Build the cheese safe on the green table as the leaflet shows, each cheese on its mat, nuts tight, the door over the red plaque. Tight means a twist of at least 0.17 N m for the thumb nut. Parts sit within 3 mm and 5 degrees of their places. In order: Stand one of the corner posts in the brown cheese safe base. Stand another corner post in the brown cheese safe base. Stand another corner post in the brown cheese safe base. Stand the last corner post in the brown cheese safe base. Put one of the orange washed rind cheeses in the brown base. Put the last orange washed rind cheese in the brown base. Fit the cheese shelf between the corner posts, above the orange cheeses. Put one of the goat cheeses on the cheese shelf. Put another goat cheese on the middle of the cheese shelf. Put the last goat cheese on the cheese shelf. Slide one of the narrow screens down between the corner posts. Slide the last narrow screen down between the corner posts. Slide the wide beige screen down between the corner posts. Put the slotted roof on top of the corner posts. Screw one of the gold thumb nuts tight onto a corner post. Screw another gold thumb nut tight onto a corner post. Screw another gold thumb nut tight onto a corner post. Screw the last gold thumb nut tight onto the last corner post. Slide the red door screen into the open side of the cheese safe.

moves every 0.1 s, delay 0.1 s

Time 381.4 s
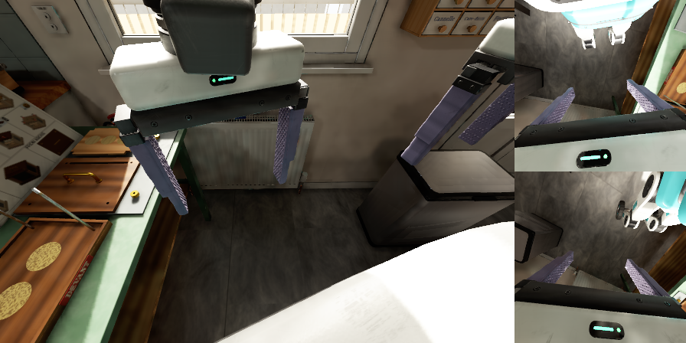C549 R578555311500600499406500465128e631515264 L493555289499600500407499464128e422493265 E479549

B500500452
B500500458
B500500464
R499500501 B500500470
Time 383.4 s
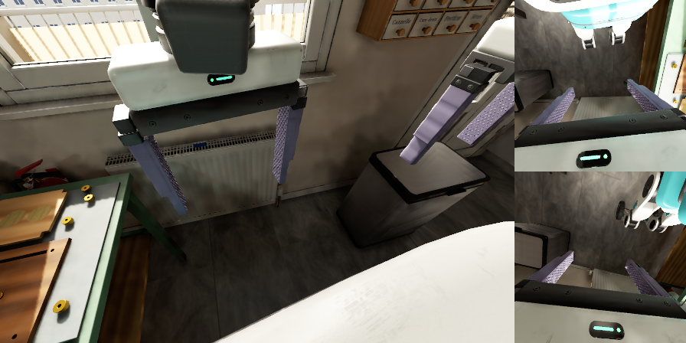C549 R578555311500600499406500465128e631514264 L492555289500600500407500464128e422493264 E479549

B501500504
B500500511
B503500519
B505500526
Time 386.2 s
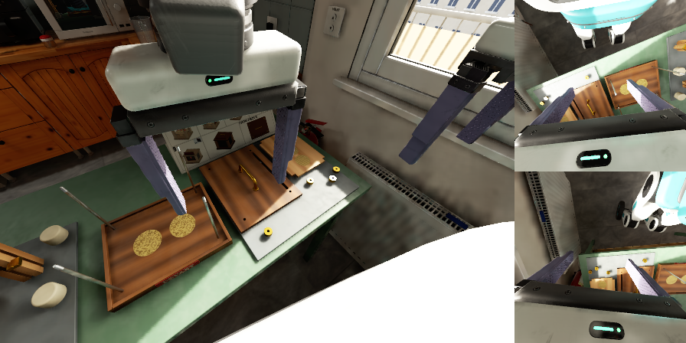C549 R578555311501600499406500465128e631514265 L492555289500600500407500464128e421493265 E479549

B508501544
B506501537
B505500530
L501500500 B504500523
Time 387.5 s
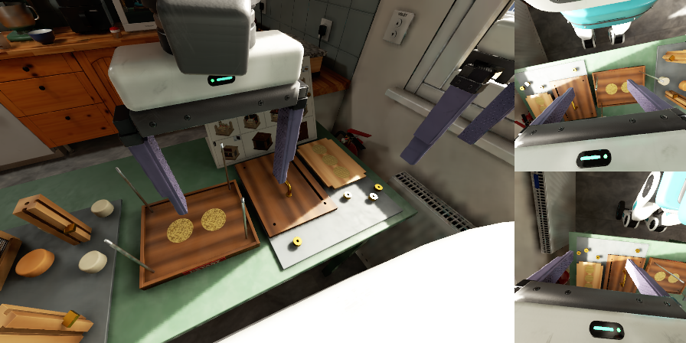C549 R578555311500600499406500465128e631514264 L493555289500600500406500465128e422493265 E479549

E574512
E591514
E586513
E560509
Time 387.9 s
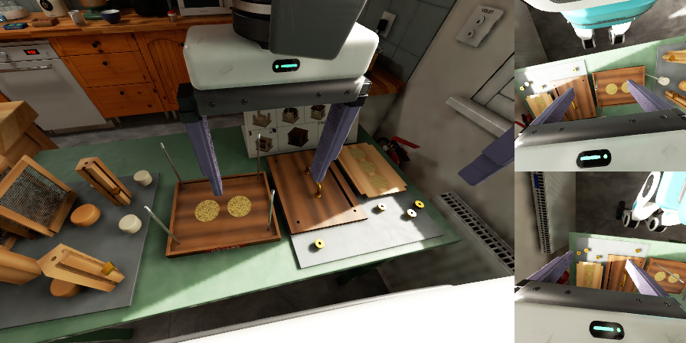C552 R599554284500600499400500495128e635513223 L511554289500600500400500495128e436492288 E497551

hold
hold
hold
hold
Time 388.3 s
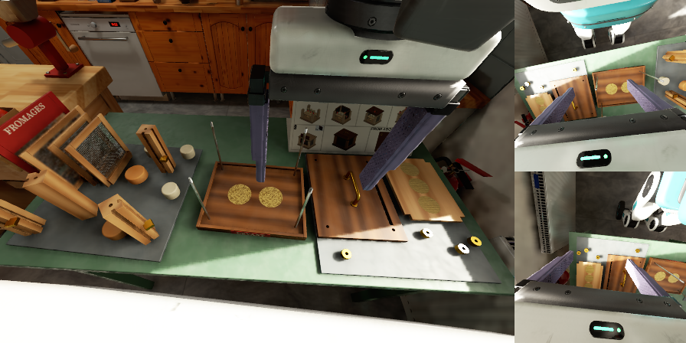C553 R606553268500600499401500511128e632513203 L519553287500600500401500510128e446491298 E506553

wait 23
L497500500500499500500
L494500501500498500495
L488501501500497500500
L482502501500495500489
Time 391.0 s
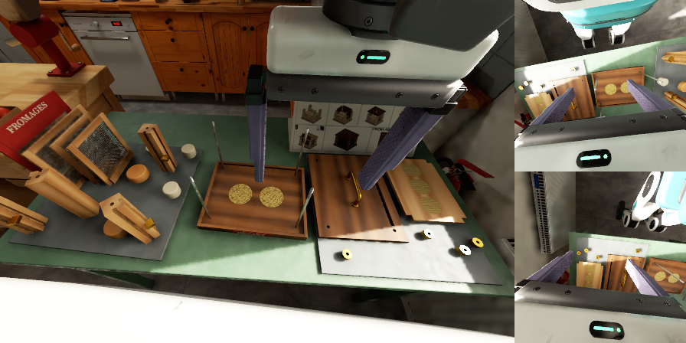C553 R606553268500600499401500511128e632513203 L518553287500600500400500508128e443491298 E506553

L474502502500493500500
L468502503500492500484
L462503503500490500500
L459503503499489501492e460502493
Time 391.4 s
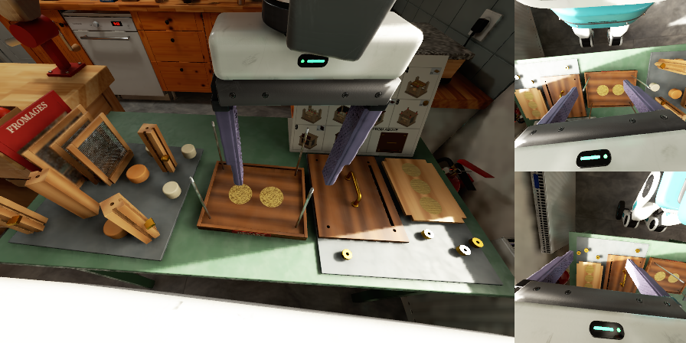C553 R606553268500600499401500511128e632513203 L506554288500600501400500497110e429493298 E506553

L458503503499489501500e459502491
L458503504500489501493e458506489
L458503504500489501500e459508488
L459503504500489501493e460510486
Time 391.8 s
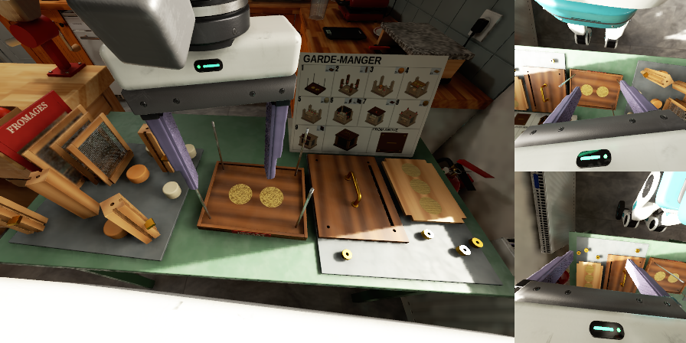C553 R606553268500600499401500511128e632513203 L487556290500600500402500480095e410495293 E506553

L459504503500489501500e461511484
L458505503500490501493e461514481
L458506504500490501500e462516479
L458507504500489500493e464518478
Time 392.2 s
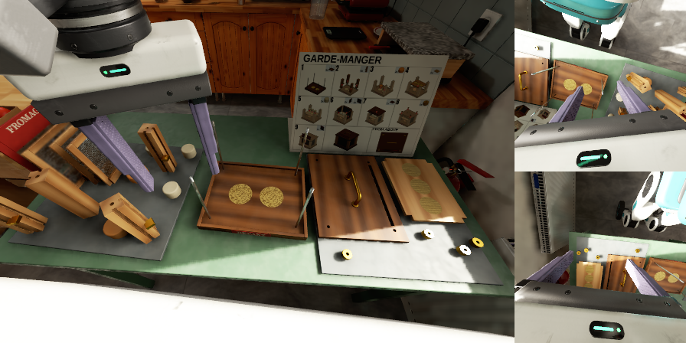C553 R606553268500600499401500511128e632513203 L469558292500600500407500464081e392501285 E506553

L459509504499489501500e466519477
L460512503499489501494
L461514502500490501500
L462516500500490501496
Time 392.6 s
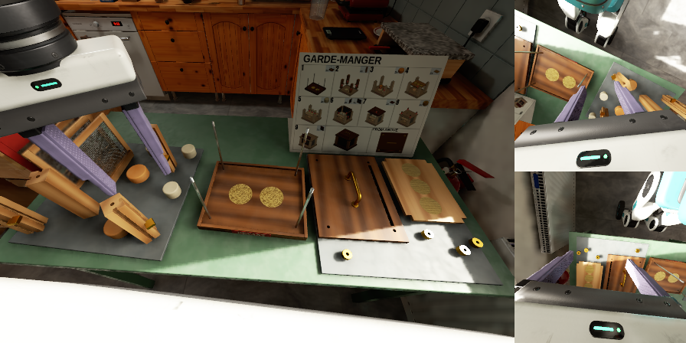C553 R606553268500600499401500511128e632513203 L451563293500600500414500449068e378511274 E506553

L466518499500491501500
L471518499500492501500
L477516499500494501500
L483514498500496501500
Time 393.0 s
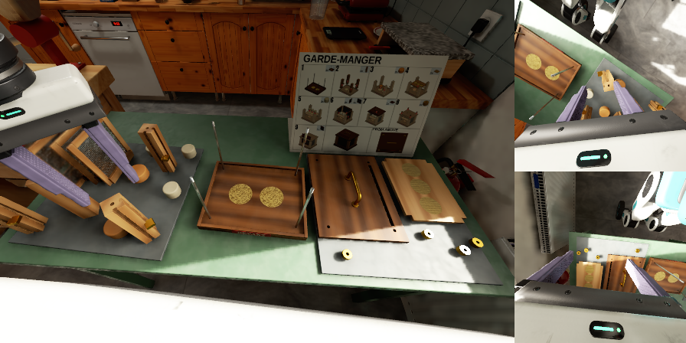C553 R606553268500600499401500511128e633513203 L437570293500600500421500438064e369521263 E506553

L489510499500497500500
L494506499500498500503
L497503500
hold
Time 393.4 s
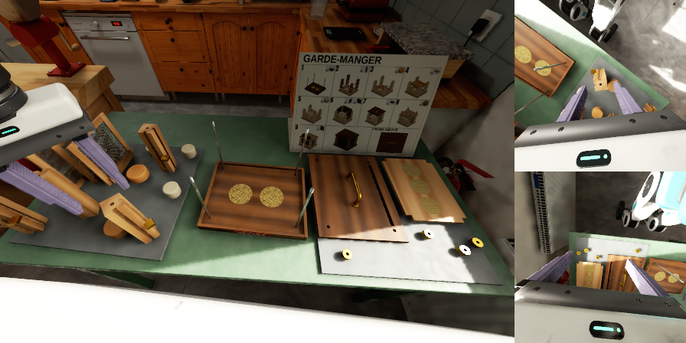C553 R606553268500600499401500511128e633513203 L433574293500600500424500435064e368524259 E506553

hold
L500500500500500500495
hold
hold
L500503499500500500505
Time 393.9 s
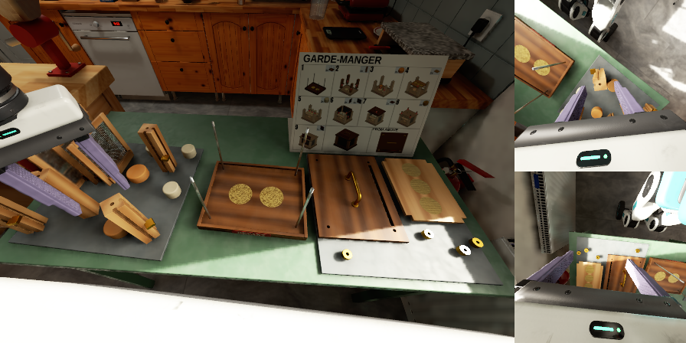C553 R606553268500600499401500511128e632513203 L432574293500600500424500435063e367524259 E506553

L500508499500500500508
L500514500
L500519501
L500522500
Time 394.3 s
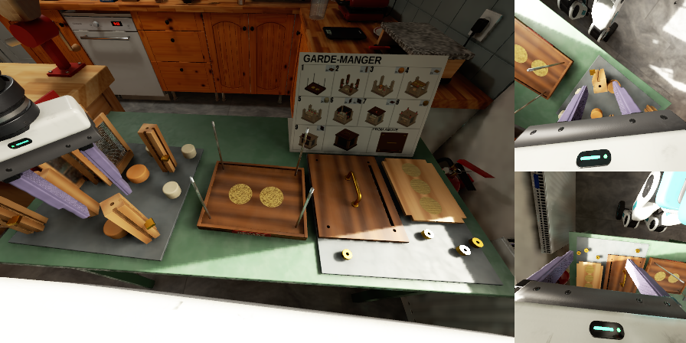C553 R606553268500600499401500511128e632513203 L432580293500600499424499435061e367526259 E506553

L500524499501500500497
L501525500501500500507
L501525500
L501523500
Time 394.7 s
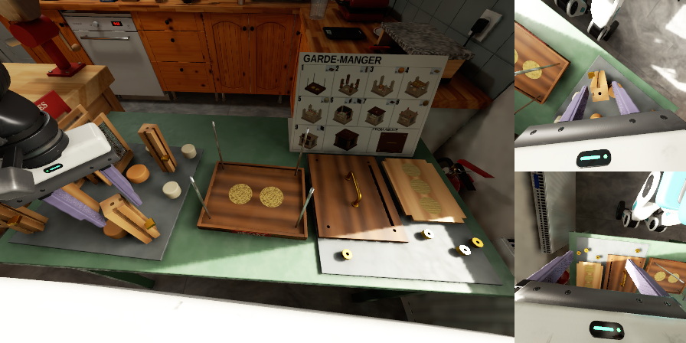C553 R606553268500600499401500511128e632513203 L433591293500600500424500435058e366529258 E506553

L500520500
L499515500
L499510500500500500503
hold
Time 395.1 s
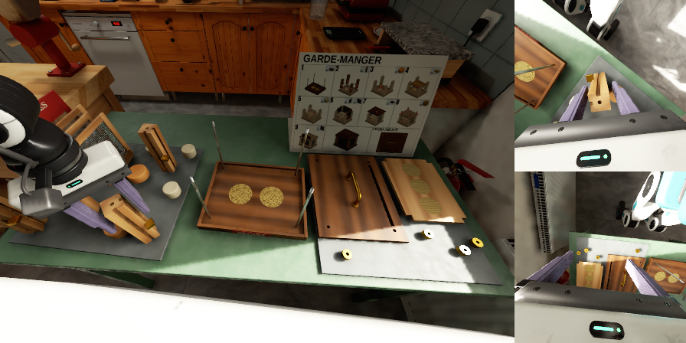C553 R606553268500600499401500511128e632513203 L432598293500600500424500435061e366531257 E506553

L500501500500500500496
L500500500500500500460
L500500500500500500460
L500500500500500500460
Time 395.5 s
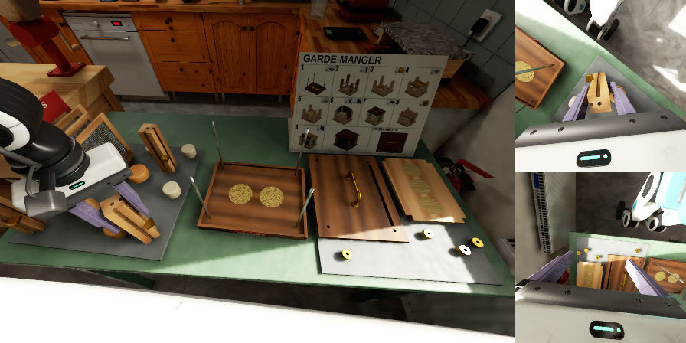C553 R606553268500600499401500511128e632513203 L432598293500600500424500435035e366531258 E506553

L500500500500500500490
L500500500500500500490
L500500500500500500490
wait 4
L500497500
L500493500500499500500
L501486500500498500500
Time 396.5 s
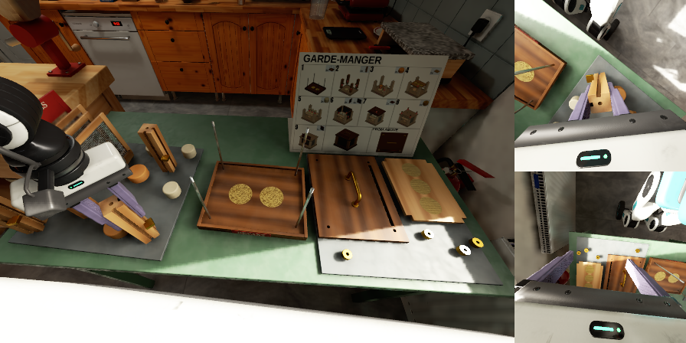C553 R606553268500600499401500511128e632513203 L432597292500600500424500435036e366531257 E506553

L501479501500498500500e501492501
L501471501500497500500e501489502
L501464501500495500500
L502460501500494500500
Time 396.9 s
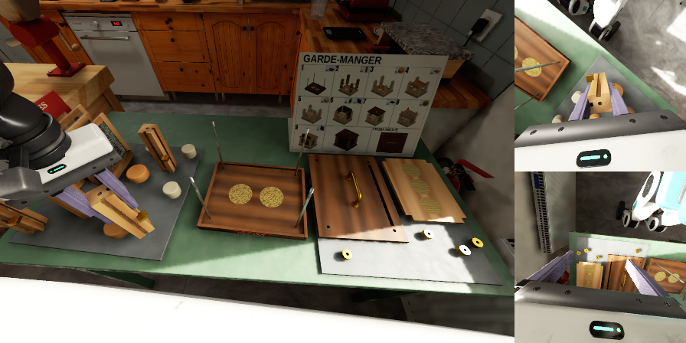C553 R606554268500600499401500511128e633513203 L433585293500600500428500431036e367527258 E506553

L505458502500492500500
L509458503500490500500
L511458503499489500500e511476516
L514459504499487500500e514473516
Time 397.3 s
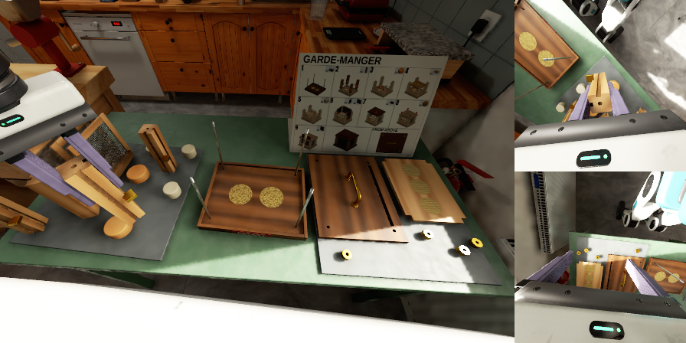C553 R606554268500600499401500511128e633513203 L436567294500600500438500421036e370519264 E506553

L517461506500485500500
L520466508500484500500
L524470508500483500500
L527476508500484500500
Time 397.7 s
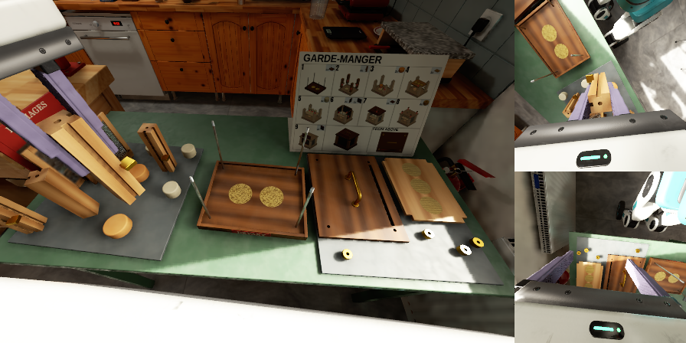C553 R606553268500600499401500511128e632513203 L445550297500600499459499409036e379507272 E506553

L530482508501486500500
L530489507501487500500e522478514
L528493506500489500500e521481511
L525498505500491499500e519487511
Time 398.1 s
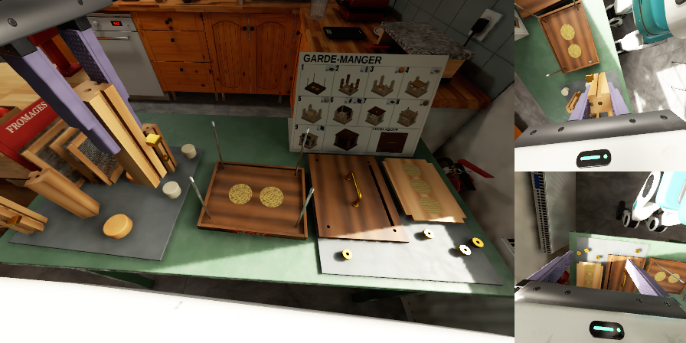C553 R606553268500600499401500511128e632513203 L458545300499600499478499402036e389497279 E506553

L524502505500493499500e517491511
L522504506501495499500
L519504505501496500500
L514503504500497500500
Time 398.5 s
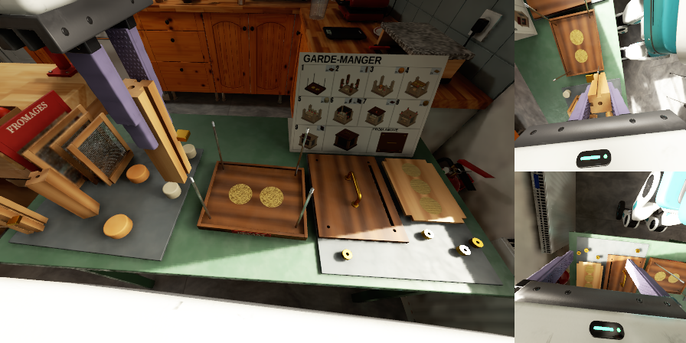C553 R606553268500600499401500511128e632513203 L468546302499600500487500401036e397494283 E506553

L509502503500498500500
hold
hold
L500499500500500499500
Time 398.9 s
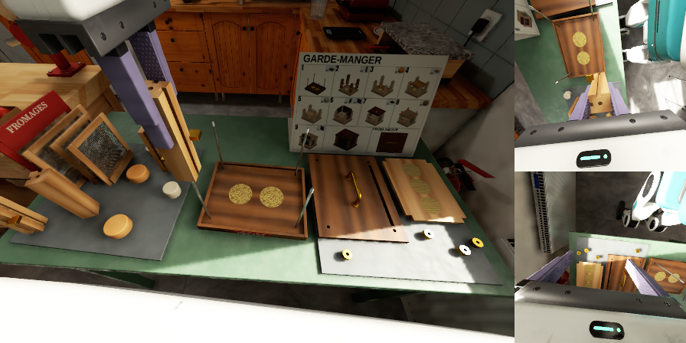C553 R606553268500600499401500511128e633513203 L470547303499600500489500401036e399493285 E506553

hold
L500500500
L500501500
L500502500
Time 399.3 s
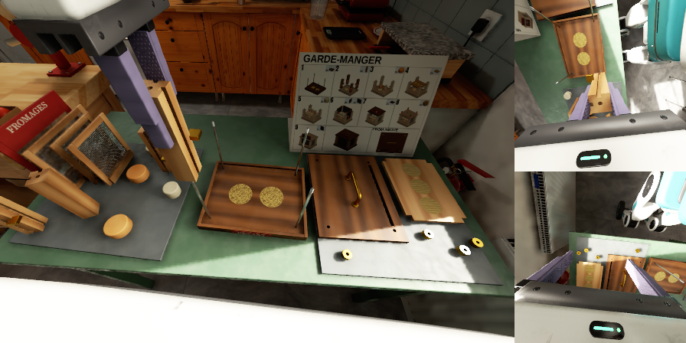C553 R606553268500600499401500511128e633513203 L470547303500600500489500401036e398494285 E506553

L500503499
L500504499
L500504499500499500500
hold
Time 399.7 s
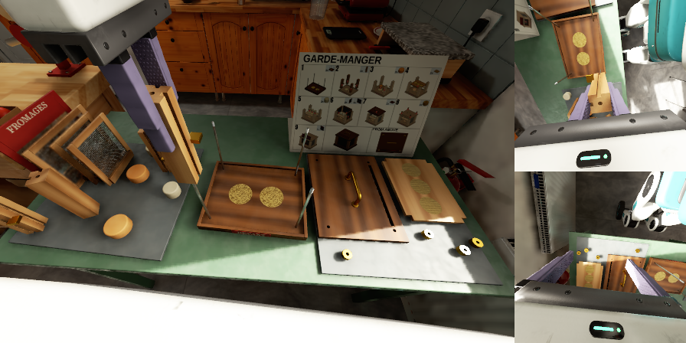C553 R606553268500600499401500511128e633513203 L470549302500600500490500401036e398494285 E506553

L500501500
hold
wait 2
L500500499
L500501499
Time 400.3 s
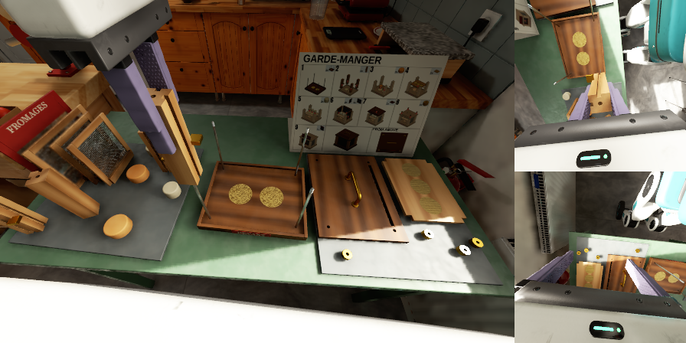C553 R606553268500600499401500511128e633513203 L470549302500600500490500401036e398494285 E506553

L500502500
L500503500
L500504500
L500503500
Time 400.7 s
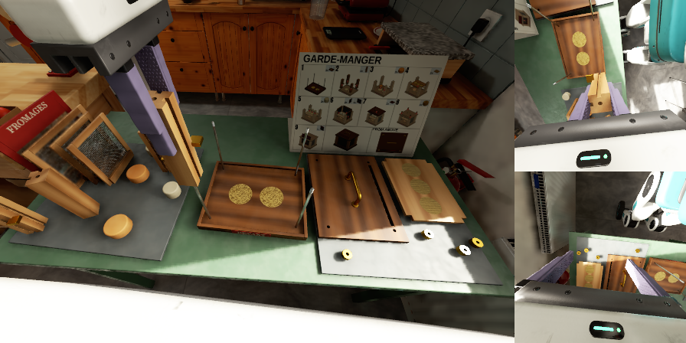C553 R606553268500600499401500511128e633513203 L470551302500600500490500401036e398495285 E506553

L500502500
L500502500
hold
hold
